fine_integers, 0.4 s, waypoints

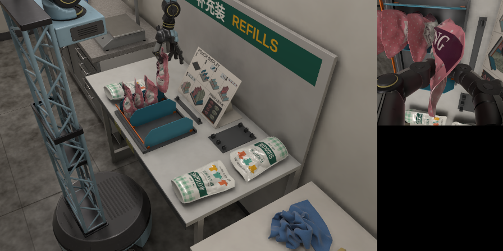R 507 -11 318, -20 0 -98, 98 -9 -20, 1, tips 0 -14 176, 30 94 176, 0 10 178, -30 94 176. Camera -361 -1431 1301, 44 61 -66, 81 -59 0
50691,-1107,31831,-22118,-20231,2329,98,0,-1388,17577,3034,9422,17589,0,1040,17780,-3034,9447,17641

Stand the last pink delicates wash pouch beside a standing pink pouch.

50435,-1330,24555,-22144,-20247,2302,0,0,-447,17177,3034,9431,17582,0,-377,17112,-3034,9437,17648
